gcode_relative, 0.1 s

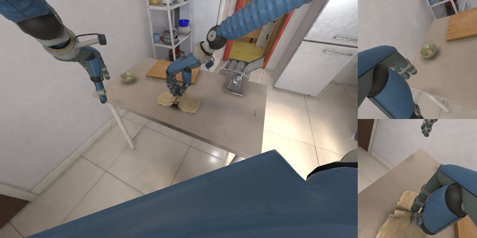R 662 -216 76, 1 2 -100, 60 80 2, 0, tips 28 66 196, 37 93 200, 8 90 198, -22 87 194. L 697 135 167, 0 0 -100, -100 0 0, 154, tips 26 17 196, 37 -167 198, 7 -168 200, -22 -169 194. Camera 94 -28 521, 63 -21 -75, -32 -95 0

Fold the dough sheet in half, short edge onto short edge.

T1 G91 G1 X0.3 Y0.1 Z2.9
